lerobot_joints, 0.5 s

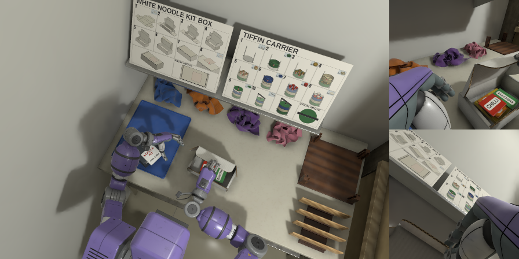R joints 76 22 -82 115 -43 -89 82, 551 12 990, 85 -3 -53, 53 -1 85, 0, tips 15 36 125, 22 51 126, 4 52 125, -12 50 121. L joints 57 27 3 92 67 -91 4, 543 203 937, -19 -56 -81, -95 33 0, 88, tips 15 5 124, 21 -99 125, 4 -98 126, -13 -99 121. Torso joints 416. Base. Camera 157 -100 2332, 35 17 -92, 43 -90 -1
{"right_j1.pos": 76.0, "right_j2.pos": 22.0, "right_j3.pos": -82.0, "right_j4.pos": 115.1, "right_j5.pos": -43.3, "right_j6.pos": -88.9, "right_j7.pos": 82.2, "right_grip.pos": 0, "right_thumb_x.pos": 15.3, "right_thumb_y.pos": 36.1, "right_thumb_z.pos": 124.7, "right_index_x.pos": 21.7, "right_index_y.pos": 50.7, "right_index_z.pos": 125.8, "right_middle_x.pos": 4.1, "right_middle_y.pos": 51.6, "right_middle_z.pos": 125.2, "right_ring_x.pos": -12.1, "right_ring_y.pos": 50.4, "right_ring_z.pos": 120.9, "left_j1.pos": 56.7, "left_j2.pos": 27.2, "left_j3.pos": 2.8, "left_j4.pos": 92.2, "left_j5.pos": 67.3, "left_j6.pos": -90.6, "left_j7.pos": 4.2, "left_grip.pos": 92, "left_thumb_x.pos": 15.3, "left_thumb_y.pos": 4.5, "left_thumb_z.pos": 124.1, "left_index_x.pos": 20.8, "left_index_y.pos": -98.5, "left_index_z.pos": 125.2, "left_middle_x.pos": 4.1, "left_middle_y.pos": -98.4, "left_middle_z.pos": 125.6, "left_ring_x.pos": -12.7, "left_ring_y.pos": -99.2, "left_ring_z.pos": 121.4, "t1.pos": 416.4, "forward.pos": 0.0, "left.pos": 0.0, "turn_left.pos": 0.0}

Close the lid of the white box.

{"right_j1.pos": 76.9, "right_j2.pos": 22.1, "right_j3.pos": -82.7, "right_j4.pos": 115.3, "right_j5.pos": -42.5, "right_j6.pos": -89.6, "right_j7.pos": 82.6, "right_grip.pos": 0, "right_thumb_x.pos": 15.8, "right_thumb_y.pos": 43.7, "right_thumb_z.pos": 122.5, "right_index_x.pos": 20.2, "right_index_y.pos": 43.0, "right_index_z.pos": 122.9, "right_middle_x.pos": 4.1, "right_middle_y.pos": 50.6, "right_middle_z.pos": 125.2, "right_ring_x.pos": -11.9, "right_ring_y.pos": 50.8, "right_ring_z.pos": 120.7, "left_j1.pos": 56.0, "left_j2.pos": 24.6, "left_j3.pos": 4.2, "left_j4.pos": 90.8, "left_j5.pos": 66.5, "left_j6.pos": -84.7, "left_j7.pos": 1.5, "left_grip.pos": 78, "left_thumb_x.pos": 15.3, "left_thumb_y.pos": -5.5, "left_thumb_z.pos": 124.1, "left_index_x.pos": 20.9, "left_index_y.pos": -89.6, "left_index_z.pos": 125.2, "left_middle_x.pos": 4.1, "left_middle_y.pos": -90.4, "left_middle_z.pos": 124.6, "left_ring_x.pos": -12.7, "left_ring_y.pos": -90.2, "left_ring_z.pos": 121.4, "t1.pos": 415.9, "forward.pos": 0.0, "left.pos": 0.0, "turn_left.pos": 0.0}
